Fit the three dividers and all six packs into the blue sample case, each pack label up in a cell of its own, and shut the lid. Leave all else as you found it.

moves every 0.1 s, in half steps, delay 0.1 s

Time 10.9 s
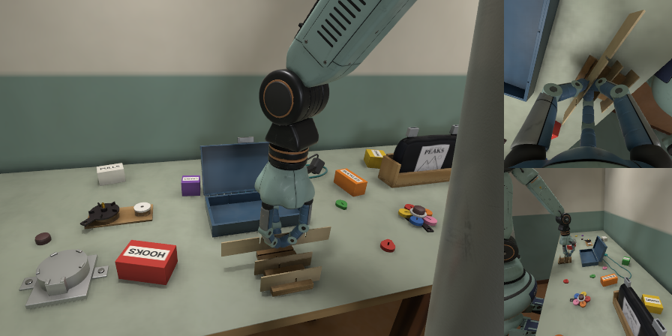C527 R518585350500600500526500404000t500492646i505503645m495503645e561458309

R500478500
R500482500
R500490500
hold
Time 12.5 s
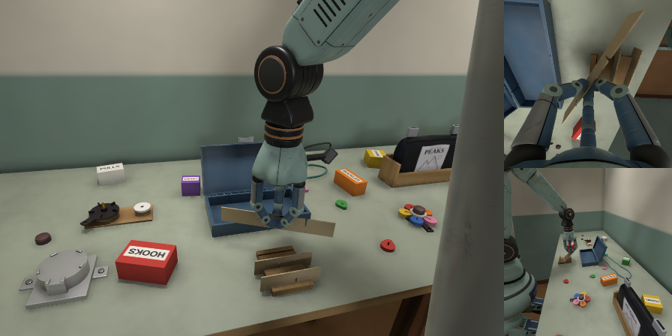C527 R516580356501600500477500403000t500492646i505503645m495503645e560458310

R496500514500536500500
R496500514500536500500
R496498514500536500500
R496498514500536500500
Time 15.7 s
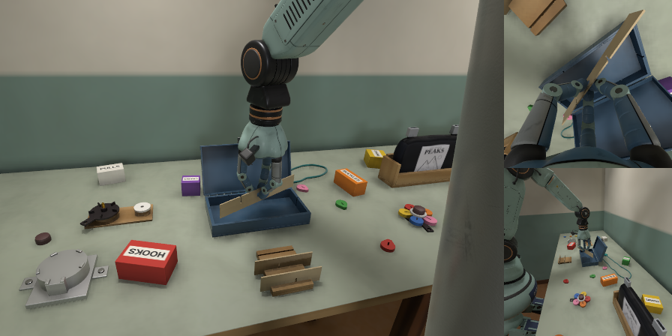C527 R509580380499600501438498578000t500492646i505503645m495503645e552465324

R497506512501536502500
R497506512500536500500
R497506512500536500500
R497508512500524500500
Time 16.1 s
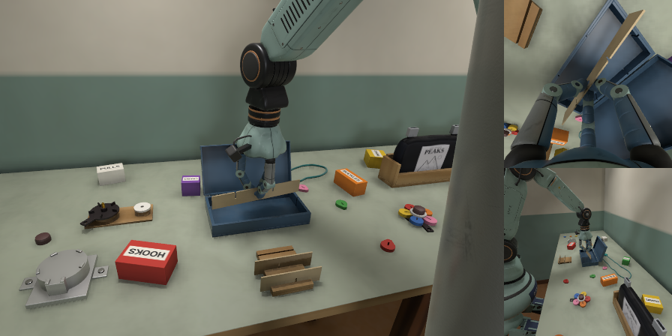C527 R509582383498600502465498593000t500492646i505503645m496503645e550466326

R497508512500514500500
R496506509
R496506509
R498506508
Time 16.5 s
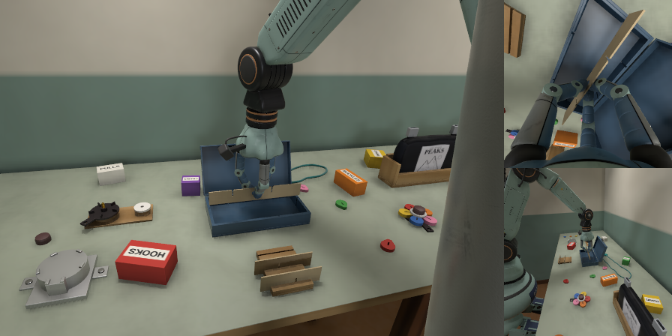C527 R508583385499600502474498596000t500492646i505503645m496503645e549467328

hold
R499500502
hold
hold
R501504502
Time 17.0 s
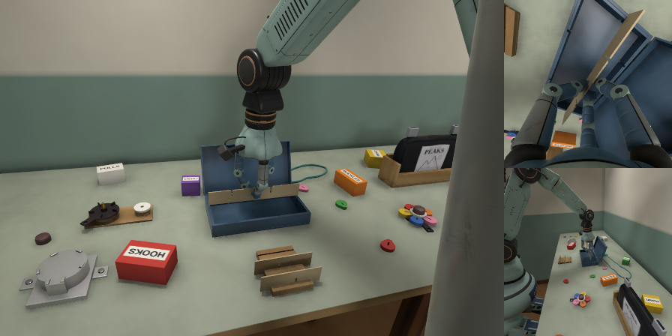C527 R508584386499600502474498596000t500492646i505503645m496503645e549468329

R501508502
R501510502500502500500
R501508502
hold
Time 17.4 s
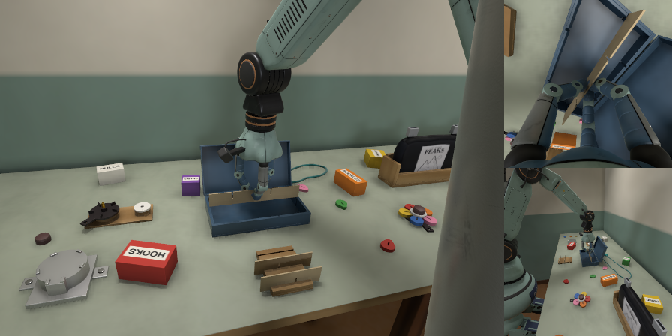C527 R508585387499600502474498597000t500492646i505503645m496503645e548468330

R499502502
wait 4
R501502498
R501504498
R500504500
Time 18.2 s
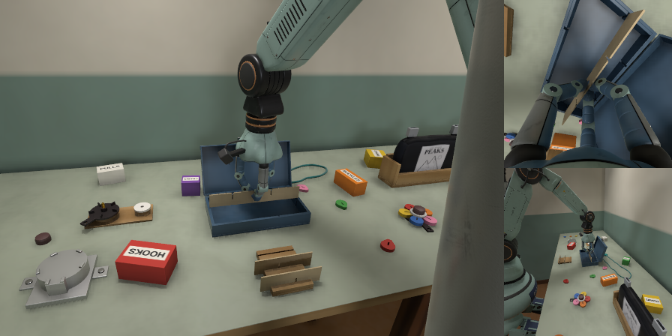C527 R508586387499600502474498597000t500492646i505503645m496503645e548469330

R500504500
R500506500
hold
R500504500
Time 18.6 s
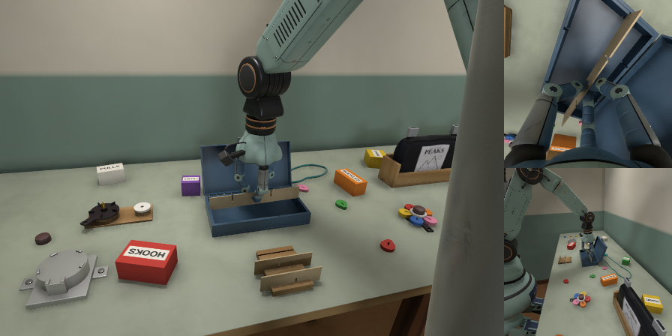C527 R508587387499600502474498597000t500492646i505503645m496503645e548469331

R500506500
R501506498
R501504498
R500502500
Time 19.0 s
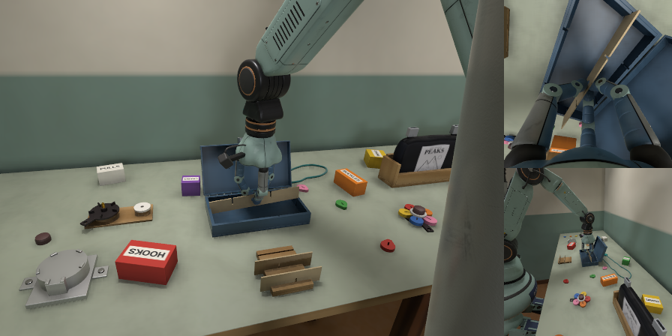C527 R508588387499600502474498597000t500492646i505503645m496503645e547469331

hold
hold
hold
R500498500499500502500
R500496500499500504500
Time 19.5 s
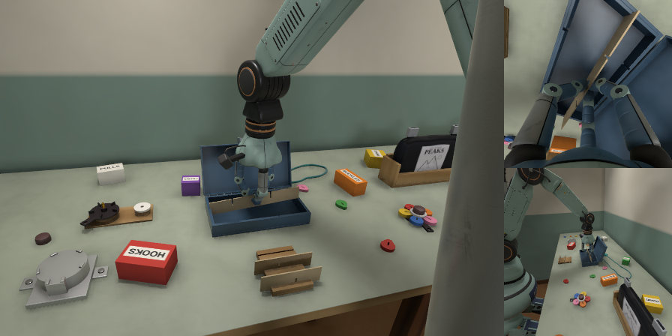C527 R508588387498600502474498597000t500492646i505503645m496503645e547469331

R500496500498500506500
R500496500498500506500
R502496501498500506500
R500496500
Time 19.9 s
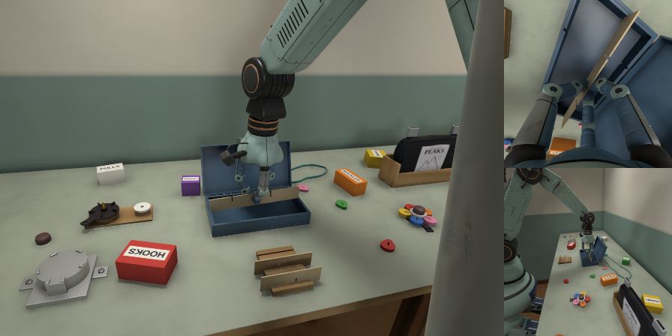C527 R508587387495600501474497597000t500492646i505503645m496503645e549469331

R500498500498500501500
hold
hold
hold
